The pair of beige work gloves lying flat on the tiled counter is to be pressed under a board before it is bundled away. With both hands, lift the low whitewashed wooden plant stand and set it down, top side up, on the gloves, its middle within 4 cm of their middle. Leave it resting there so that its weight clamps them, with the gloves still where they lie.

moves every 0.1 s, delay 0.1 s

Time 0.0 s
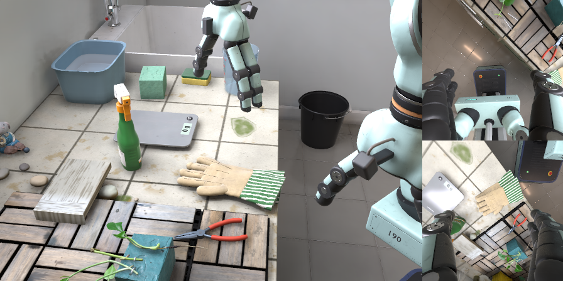C535 R506606456500600500561500421152t500408677i515590678m485590678e593539473 L554603346500600500439500579152t500592677i515409678m485409678e642545345

hold
Rt500498499i500503499m500503499
Rt500490494i500510495m500510495
Rt500481487i500520488m500520488
Rt500477483i500522486m500522486
Rt500482485i500519486m500519486
Rt500490491
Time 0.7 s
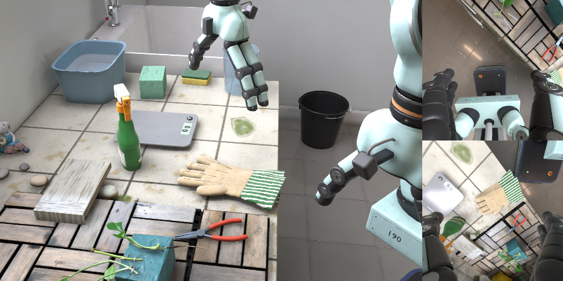C535 R506606456500600500561500421152t500388663i515610667m485610667e593539473 L554603346500600500439500579152t500592677i515409678m485409678e642545345

hold
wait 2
Lt500502499i500498499m500498499
Lt500510494i500490495m500490495
Lt500520487i500480489m500480489
Lt500524483i500479487m500479487
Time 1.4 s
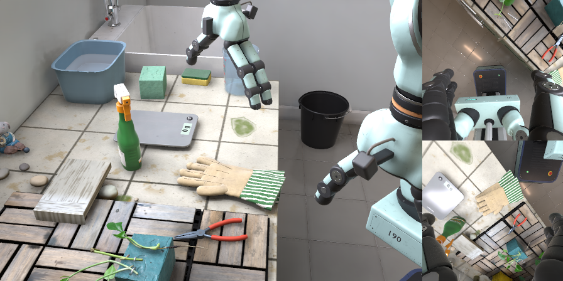C535 R506606456500600500561500421152t500381656i515617661m485617661e593539473 L554603346500600500439500579152t500598673i515404675m485404675e642545345

Lt500519485i500481486m500481486
hold
Lt500503496i500494495m500494495
hold
hold
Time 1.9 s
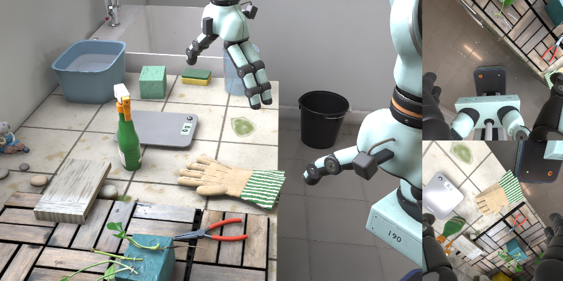C535 R506606456500600500561500421152t500381656i515617661m485617661e593539473 L554603346500600500439500579152t500619656i515382660m485382660e642545345

R497500498500502500500 L498501504500501501500
R493501496500506500500 L494503509499502504500
R488503493500510500500 L489505515498504506500
R484504491499513500500 L486505520497505508500
R480505489499516501500 L483507524497506510500
R478506489499518501500 L481509527497506512500
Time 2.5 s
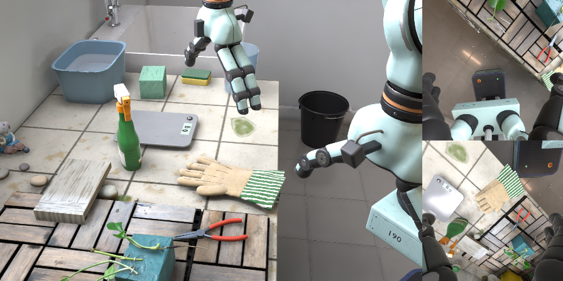C535 R501607453500600499550499413152t500381656i515617661m485617661e587541475 L550605351493600498443498582152t500619656i515382660m485382660e643544347

R477507488499519501500 L479510529496507512500
R477508488499519501500 L478510530496508513500
R477509489500519501500 L478511530496508514500
R478508489499519501500 L479512529496508514500
R478508489499520501500 L478512529496508514500
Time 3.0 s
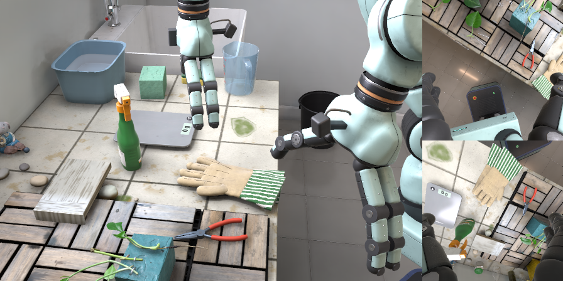C535 R489611448499600499518499402152t500381656i515617661m485617661e575548475 L539610366471596493455493589152t500619656i515382660m485382660e646543352

R477510491499520501500 L477513529496508513500
R478511491499519501500 L478514529496508513500
R479511491499519501500 L478514527496508514500
R479511491499519501500 L478514527496508514500
R479511492500519501500 L478514526496508514500
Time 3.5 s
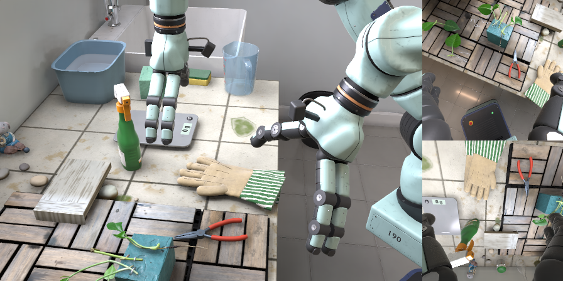C535 R478616442498600498482497402152t500381656i515617661m485617661e563555473 L527616381450586492470491595152t500619656i515382660m485382660e645543358

R479511493500519501500 L478515527496508514500
R481512493499519501500 L478515527496508514500
R481512494499519501500e484514496 L478515526496508514500
R481513495499519501500e484515495 L478516526496508514500
R482513495499519501500e486513494 L479515524497508513500
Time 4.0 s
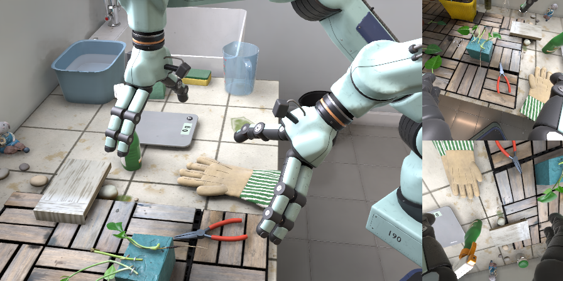C535 R467622439496600498449496414152t500381656i515617661m485617661e553562469 L515624395430571495486493599152t500619656i515382660m485382660e642545369

R484512496500517501500e488511493 L481514522497507512500
R486510496500515501500e489510494 L482513519497506511500
R488511497499513501500 L485513518497505510500
R489510498499512501500 L486511515497505509500
R489509498500512501500 L487508514497505508500
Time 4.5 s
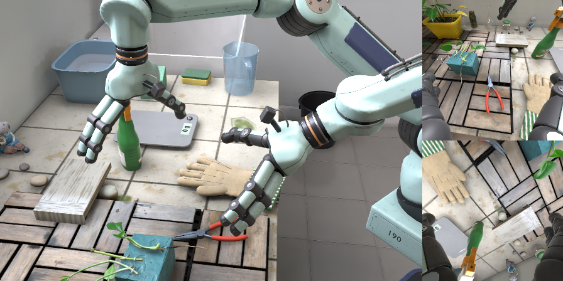C535 R459629437495600498426495433152t500381656i515617661m485617661e546568465 L505631406418557501499497600152t500619656i515382660m485382660e640551392

R488510497500512501500 L485508514497505509500
R487513497500513501500 L482511515497505510500e497544557
R486514499499515501500 L479513518496506511500e493548548
R485516498499517500500 L475516519496506512500e486550538
R484519497499518500500 L471519519497506512500e480551528
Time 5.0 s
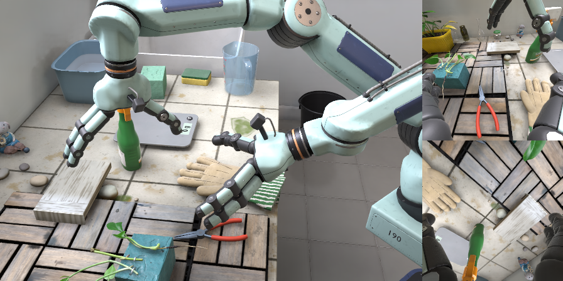C535 R453635436494600499412494453152t500381656i515617661m485617661e541574462 L496636415410544507509502600152t500619656i515382660m485382660e639570419

R483521498500519501500 L467521518497505510500e475546515
R483521500500520501500 L466523517498503507500e473539504
R483521499499520501500 L468522517499502504500e472531495
R484521500499519501500 L470522515e473526490
R486519500500516501500 L473519512e477524490
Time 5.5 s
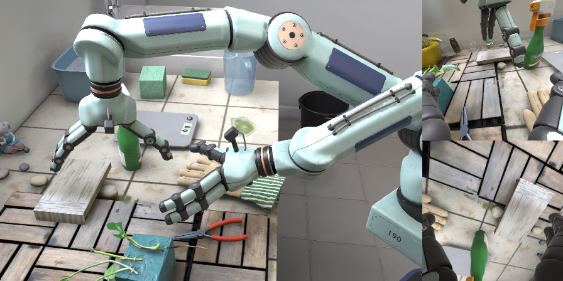C535 R444645435493600500401493486152t500381656i515617661m485617661e534584457 L480646425406532513516508598152t500619656i515382660m485382660e627590425

R488515500500514501500 L477516509
R492512500500510501500 L483512507
R494509501500507500500 L488509505
R497504501500504500500 L494504502
L498502500
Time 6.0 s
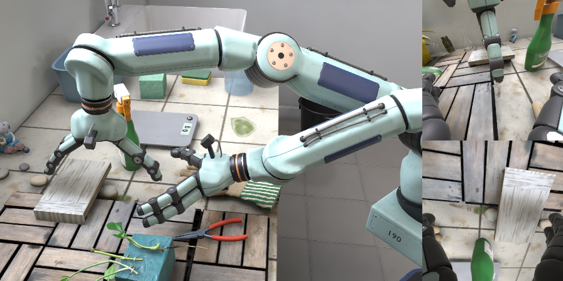C535 R438653436493600501401493509152t500381656i515617661m485617661e530592452 L469653430406531513516509598152t500619656i515382660m485382660e618600421

hold
hold
R499500500 L499501500
R495505500 L497505500t500499500
R491511501500499501500 L495511500t500497503i500502502m500502502
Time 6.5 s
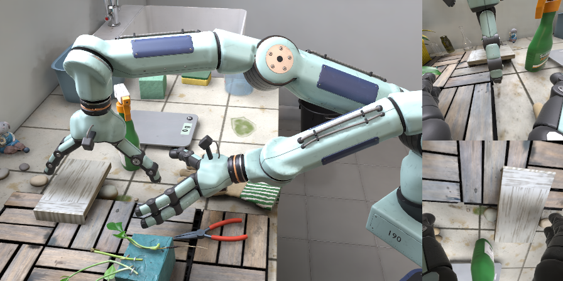C535 R438653436493600501401493511152t500381656i515617661m485617661e530593452 L468654430406531513516509598152t500619656i515382660m485382660e617601420

R488520501 L490516500t500499502i500501501m500501501
R488524502 L487518500t500499501i500501501m500501501
R491524500 L486515500500500501500t500495504i500505503m500505503
R494520501500500501500 L487511499t500499501i500499499m500499499
R498513501 L491505501t500497502i500501500m500501500
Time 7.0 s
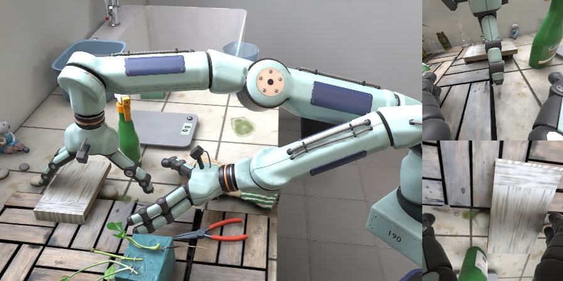C535 R433663436492600501401492510152t500381656i515617661m485617661e526604448 L463662430406531513516509598152t500616659i515384662m485384662e612610418

R499509500 L493503500t500502499
R500505499i500502499 L496502500
hold
Rm500502499 Lt500501499
hold
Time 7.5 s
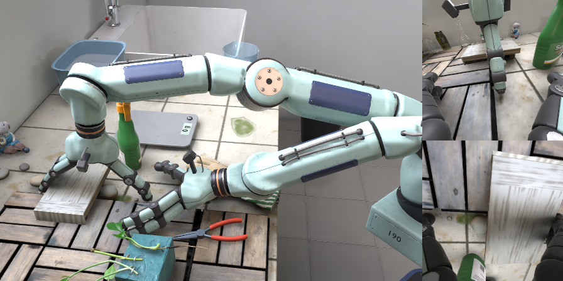C535 R432667436491600501401491510152t500381656i515619660m485617661e526604450 L460663430406531513516509598152t500616660i515385662m485385662e609614415

R500500500m500502499
hold
Rm500499500
R502499500t500504504i500495503m500495503
R504497499500500499500t500507507i500491505m500491505
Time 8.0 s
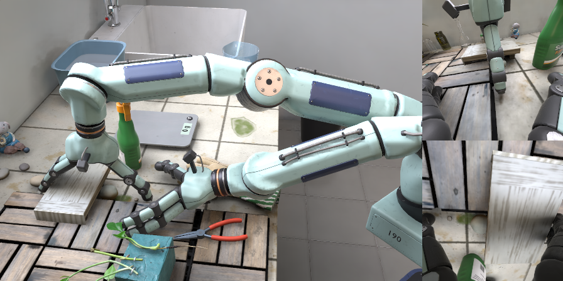C535 R432668436491600501401491510152t500381656i515619660m485618660e526604450 L460663430406530513516509598152t500617659i515385662m485385662e609614416

R507494499500501498500t500510509i500499500m500501500
R509494497500501498500t500511509m500503499
R511494498500501498500t500511509m500504498
R513494498500501498500t500511508m500501499
R513494497499502497500t500511507
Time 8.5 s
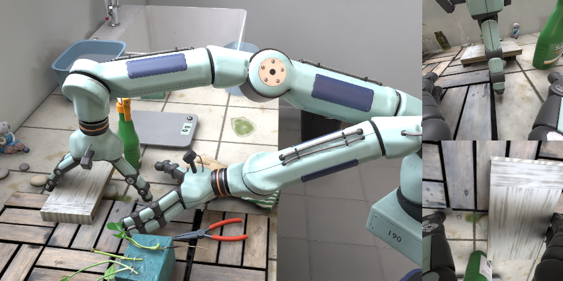C535 R437665436495600501401494511152t500397671i515616661m485618661e528598453 L460663430406530513516509598152t500617659i515385662m485385662e609614416

R514494497t500512506i500502499
R514495497500501498500t500512504
R514495498500500498500t500510502
R513496498500500497500t500504500
R512497498t500498500
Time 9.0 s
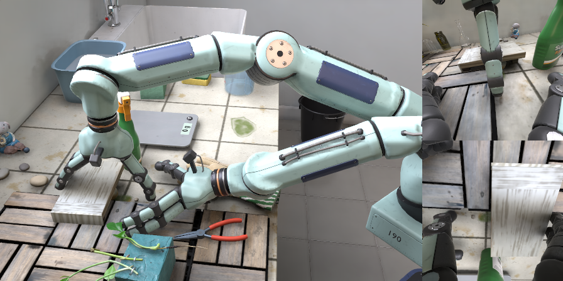C535 R444662434498600500401498513152t500414677i515618660m485619660e531591456 L460663430406530513516509598152t500617659i515385662m485385662e609614416

R511497498499500498500t500494500
R510498498t500497500
R508500498t500503500e503495508
R506500498t500506500e502497506
R504500499t500503500
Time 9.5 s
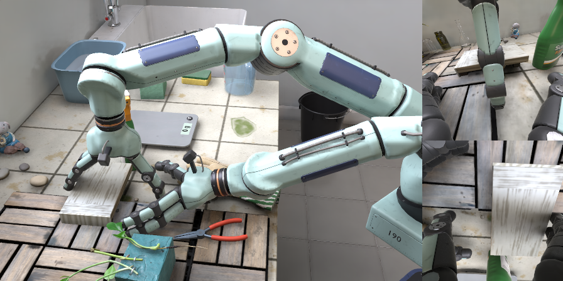C535 R448662433500600500401500513152t500411677i515618660m485619660e533587459 L460663430406530513516509598152t500617659i515385662m485385662e609614416

Rt500497500
Rt500495500
Rt500498500
Rt500503500
Rt500504500
Rt500501500
Rt500497500
hold
Rt500499500
Rt500503500
hold
Rt500501500
Rt500498500
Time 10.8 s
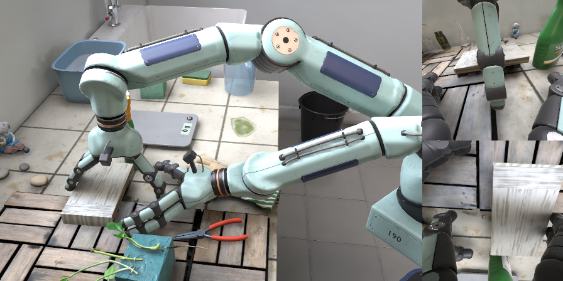C535 R449662433500600500401500513152t500411677i515618660m485619660e533587460 L460663430406530513516509598152t500617659i515385662m485385662e609614415

hold
hold
Rt500501500
Rt500502500
Rt500501500
Rt500499500
hold
hold
Rt500501500
hold
hold
Rt500499500
hold
hold
Rt500501500
hold
hold
Rt500499500
hold
hold
Rt500501500
hold
hold
Rt500499500
hold
hold
Rt500501500
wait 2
Rt500499499
hold
Rt500499500
Rt500492497
Ri500497502m500497502
Rt500500499i500493505m500493505
Rt500510504i500489507m500489507
Rt500512505i500489507m500489507
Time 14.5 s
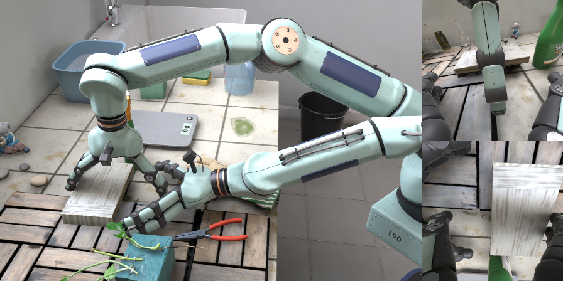C535 R449662433500600500401500513152t500405674i515617661m485617661e533587460 L460663430406530513516509598152t500617659i515385662m485385662e609614415

Rt500509504m500491506
Rt500511504i500489505m500488505
Rt500509503i500490504
Ri500491504m500491504
Rt500504501m500495502
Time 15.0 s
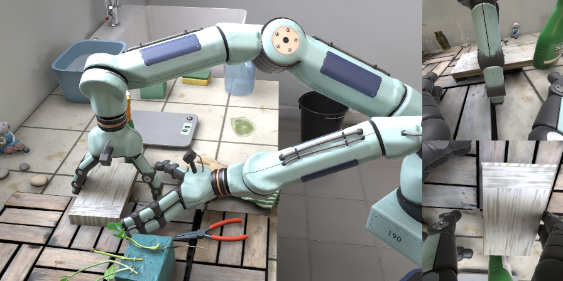C535 R449662433500600500401500513152t500422681i515601670m485602669e533587460 L460663430406530513516509598152t500617659i515385662m485385662e609614415

hold
Rt500502501i500497502m500496502
Rt500504501i500494503m500494503
Rt500504501m500494504
Rt500504500
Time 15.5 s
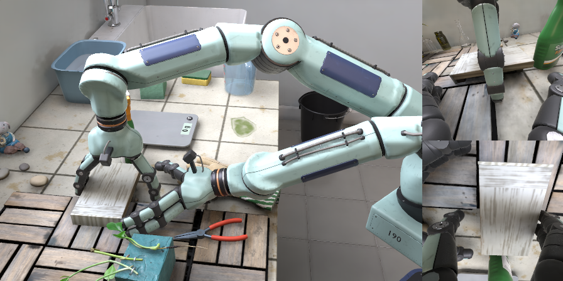C535 R449662433500600500401500513147t500427682i515596672m485596672e533587460 L460663430406530513516509598152t500617659i515385662m485385662e609614415

Rt500515497i500484509m500484509
hold
Rt500510497i500486507m500486507
Rm500492503
Ri500494502
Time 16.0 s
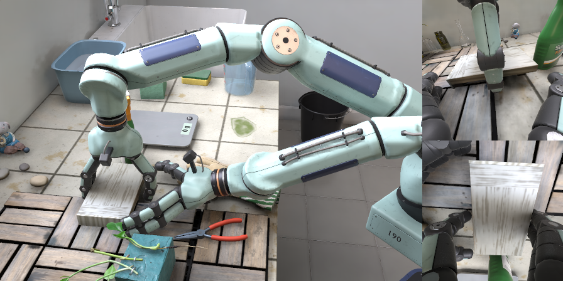C535 R449662433500600500401500513115t500444680i515582681m485581681e533587460 L460663430406530513516509598152t500617659i515385662m485385662e609614415

Rt500501499i500495501m500495501
Rt500503499i500493502m500494502
Rt500504498i500492501m500494501
Rt500504499i500492501m500494501 Lt500498501
Rm500494500 L496499500500499500500t500495504i500504502m500504502
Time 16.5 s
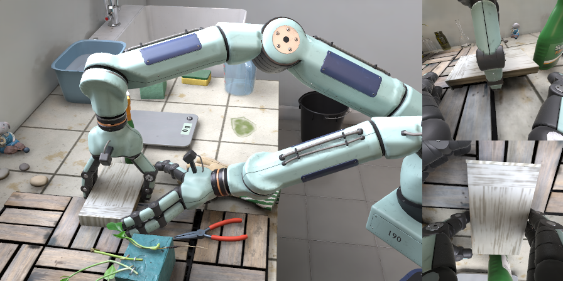C535 R449662433499600500401500513108t500446678i515577682m485576682e534587460 L460663430406530513516509598152t500617659i515385662m485385662e609614415

R501500500t500504499i500493500m500494500 L490498501501498499500t500492507i500507505m500507505
Rt500505499m500494500 L486499501502498499500t500490509i500510507m500510507
Rt500506499i500493500m500494500 L488498501502498500500t500489509i500511508m500511508
Rt500508499m500493500 L492499501t500494504i500507505m500507505
R501499500i500493501m500491501 Lt500498501i500506504m500501501
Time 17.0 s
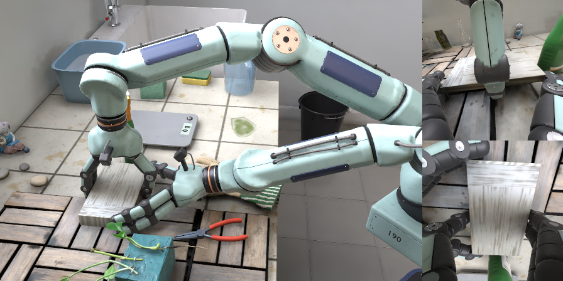C535 R448662433500600500401500513106t500448677i515576680m485576680e533587460 L455663431406531511513506599152t500606668i515397670m485393668e605618410

Ri500490501m500488501 Lt500492504i500503501m500506503
Lt500490505i500503501m500507503
hold
Rt500506500i500489502m500488502 Lt500492505
Rt500507500 Li500503501m500507504
hold
Rt500507499m500487502
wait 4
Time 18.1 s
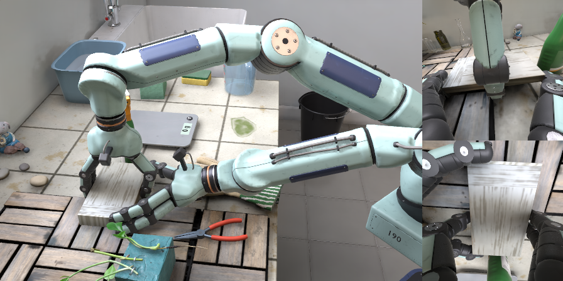C535 R448662433500600499401500512105t500448677i515575680m485576680e533587460 L454663431406531511514506599152t500605669i515399671m485394668e605618410

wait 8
Lt500493504i500503502
hold
Le498499495
hold
hold
hold
hold
